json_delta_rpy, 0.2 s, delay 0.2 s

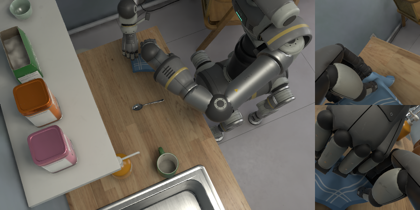R 594 -96 86, 0 1 -100, 31 95 1, 1, tips 13 33 103, 17 47 105, 3 47 105, -10 42 102, -24 43 92. L 525 -69 88, 0 0 -100, 31 95 -1, 0, tips 14 -34 103, 18 -48 105, 3 -46 105, -11 -43 102, -23 -44 92. Camera 787 578 1275, -15 -34 -93, -92 40 0

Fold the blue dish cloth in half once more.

{"right": {"position": {"x": -0.8, "y": -1.9, "z": 4.0}, "grip": 0.00, "index": {"index_x": 0.3, "index_y": -1.1, "index_z": 0.5}, "ring": {"ring_x": 0.0, "ring_y": -1.3, "ring_z": 0.1}}, "left": {"position": {"x": -0.3, "y": -1.0, "z": 4.0}}}
